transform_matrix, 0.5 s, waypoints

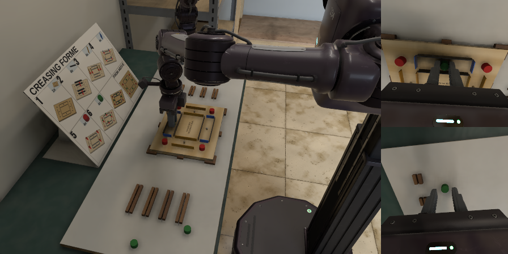R 561 -371 52, 0 0 -100, -100 0 0, 30. L 527 -3 47, 0 0 -100, 0 -100 0, 18. Base. Camera 295 738 733, 16 -72 -68, -98 -22 0
right matrix: -0.004 -1.000 0.001 0.561 -1.000 0.004 0.003 -0.371 -0.003 -0.001 -1.000 0.052; gripper: 0.030
left matrix: 1.000 -0.001 0.002 0.527 -0.001 -1.000 -0.001 -0.003 0.002 0.001 -1.000 0.047; gripper: 0.018
base: 0.000 0.000 0.000

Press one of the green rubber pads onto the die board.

right matrix: 0.000 -1.000 0.002 0.561 -1.000 0.000 0.000 -0.370 0.000 -0.002 -1.000 0.052
left matrix: 1.000 -0.001 -0.003 0.527 -0.001 -1.000 0.001 -0.003 -0.003 -0.001 -1.000 0.050; gripper: 0.017
